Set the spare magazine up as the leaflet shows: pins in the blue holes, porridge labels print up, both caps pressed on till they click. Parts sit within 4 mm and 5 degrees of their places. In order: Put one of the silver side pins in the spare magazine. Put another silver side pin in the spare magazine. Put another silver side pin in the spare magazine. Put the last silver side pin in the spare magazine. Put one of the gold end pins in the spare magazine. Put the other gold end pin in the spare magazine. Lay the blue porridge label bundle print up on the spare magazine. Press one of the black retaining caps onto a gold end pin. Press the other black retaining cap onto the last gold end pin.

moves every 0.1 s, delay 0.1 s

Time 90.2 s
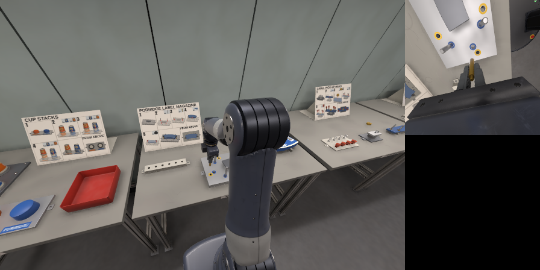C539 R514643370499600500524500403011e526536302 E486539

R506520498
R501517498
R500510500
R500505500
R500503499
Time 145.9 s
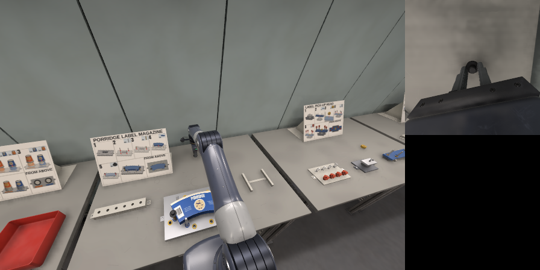C539 R489689424500600500476500597021e509592351 E486539

hold
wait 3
R500493499500498500500
R501485499500496500500
R503475496500493500500
R505468491500489500500
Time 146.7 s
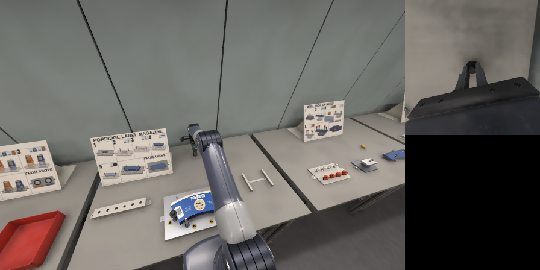C539 R489686424500600500473500596016e509590350 E486539

R508471483500485500500
R511479477500483500500
R512483473500483500500
R513483471499483500500
R514484470499483500500
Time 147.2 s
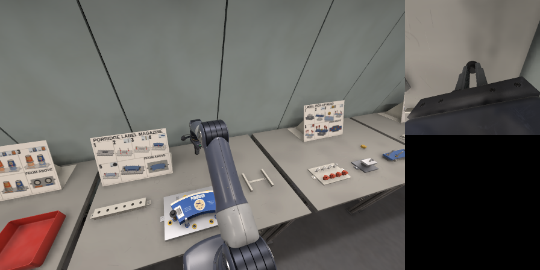C539 R494673414500600501448499586016e512572342 E486539

R514485470500483500500
R513484470500483500500
R513484471500482500500
R513484471499482500500
R514484470499483499500
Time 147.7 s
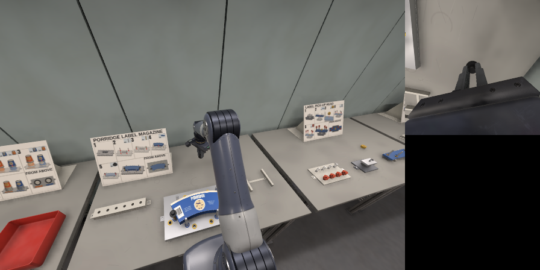C539 R501665399500600501423499564016e517557331 E486539

R514484471500483499500
R514484470500483500500
R514486470499483500500
R514487470499483500500
R513489470500483500500
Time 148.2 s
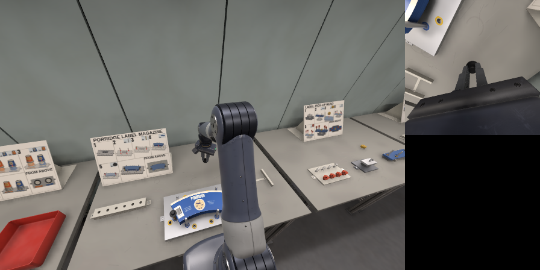C539 R508656383500600500407500536016e521545318 E486539

R513491470500483500500
R514493471500483500500
R514494471500482500500
R512496472499483500500
R512498472499483499500
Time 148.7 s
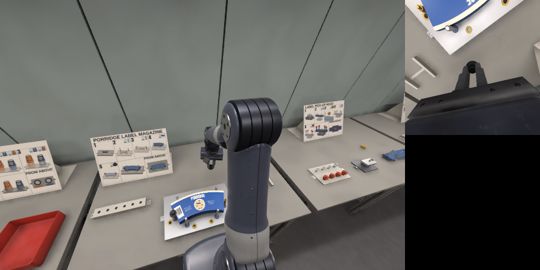C539 R515652367500600501400500503016e525537304 E486539

R513500472500483499500
R513500471500483500500
R513499471500483500500
R513499471500482500500
R513500472500483500500
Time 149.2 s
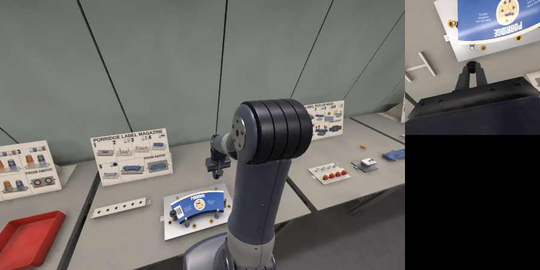C539 R521652352500600501404500471016e528532293 E486539

R513501471499483500500
R513500472499483500500
R512500473500484499500
R510500476500486499500
R508500481500488500500
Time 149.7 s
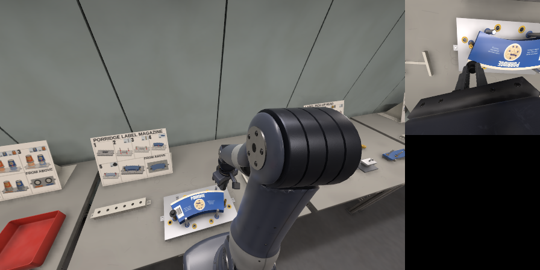C539 R528652336500600500418500442016e531530281 E486539

R506500488500492500500
R504500492499496500500
R502499496499498500500
R502500498500499500500
hold
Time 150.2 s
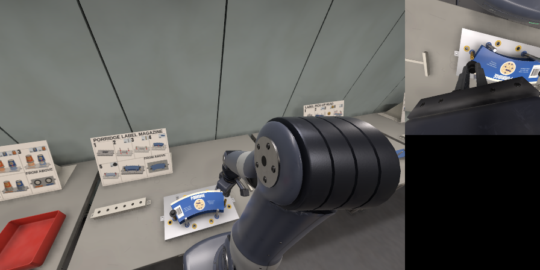C539 R531652330500600500427500431016e531529275 E486539

hold
R500499500
hold
hold
hold
R501502500
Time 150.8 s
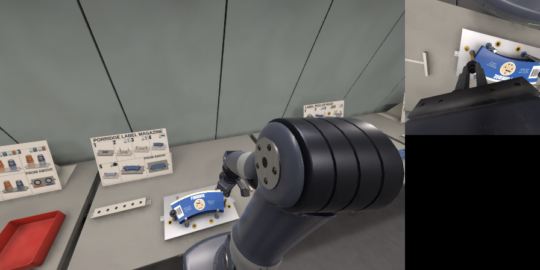C539 R531652330500600500427500431016e532529275 E486539

R501505501
R500510501
R500513501
R500515501
R500516501
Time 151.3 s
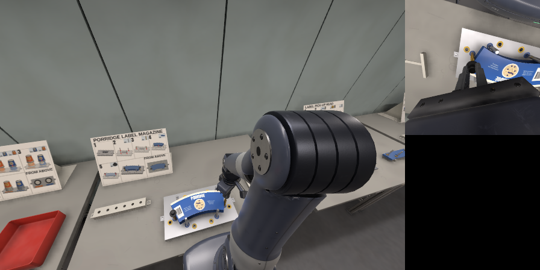C539 R531657330500600500427500431016e531529280 E486539

R500515500
R500513500
R500509500
R500506500
R501503501
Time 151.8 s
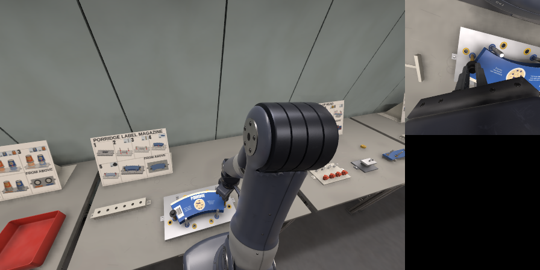C539 R531663330500600500427500431016e531531289 E486539

hold
hold
hold
R500500500
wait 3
R500500499
hold
R500501499
R500502499
R500503499
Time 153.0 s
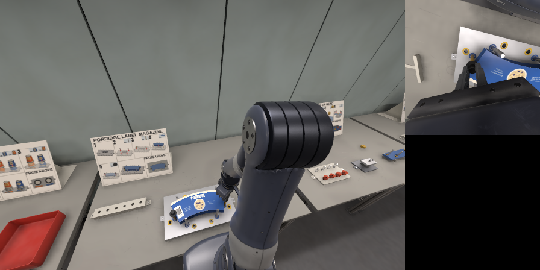C539 R531664330500600500427500431016e531531290 E486539

R501505500
R501506500
R500508500
R500509500
R500510499
R501511499
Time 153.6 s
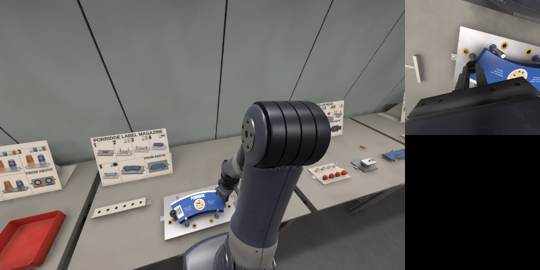C539 R531665331500600500427500431017e531532291 E486539

R500511499
R500508500
hold
hold
R501505499
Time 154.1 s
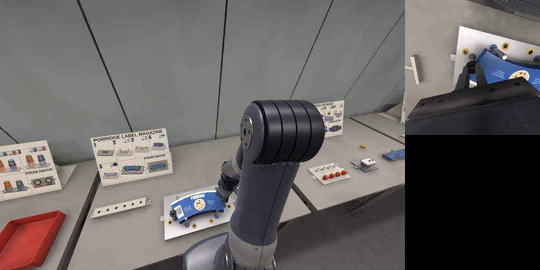C539 R530667331500600501427500431016e531532293 E486539

hold
R501507499
R501508499
R501509499
R501510499
R501511499
R500512499
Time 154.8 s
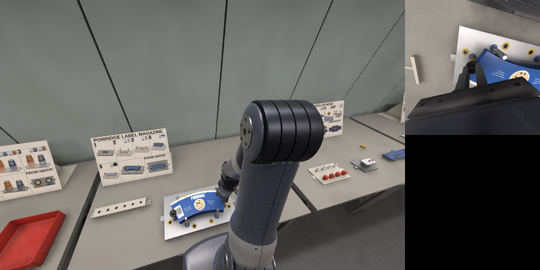C539 R531667331500600501427500431016e531532294 E486539

R500513499
hold
R501513499
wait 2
R501512499
R501511499
R501508499
R501505499
R501502499
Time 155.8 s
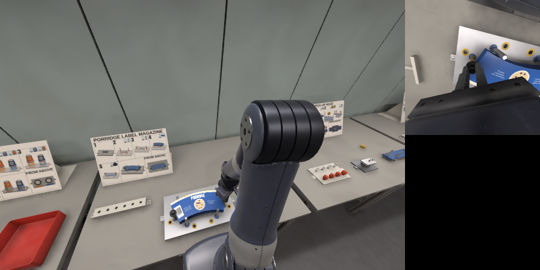C539 R530667331500600501427500431016e531532294 E486539

R501500499
R501498499
R501497500
R501496500
R501496500
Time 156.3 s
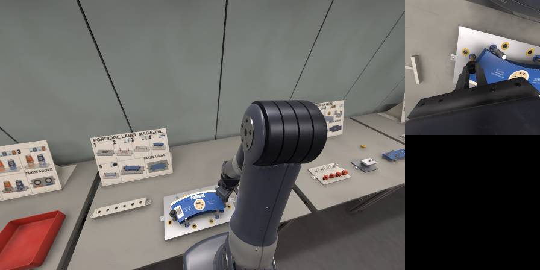C539 R531666330500600500427500431016e531532292 E486539

hold
R500498499
hold
hold
R501500500
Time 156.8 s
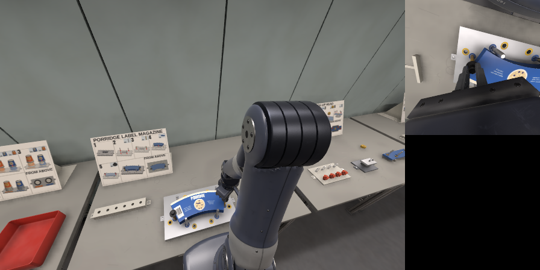C539 R530665330500600501427500431016e531532291 E486539

hold
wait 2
R501501500
R501503500
R501504499
R501504499
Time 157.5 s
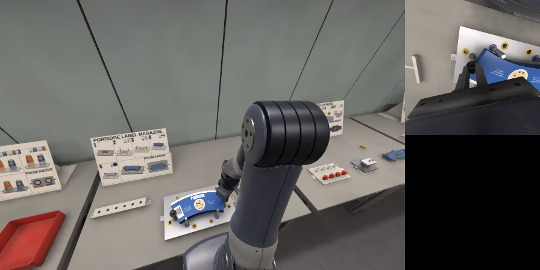C539 R531666331500600500427500431016e531532292 E486539

R501504500
R501503500
R501503499
hold
hold
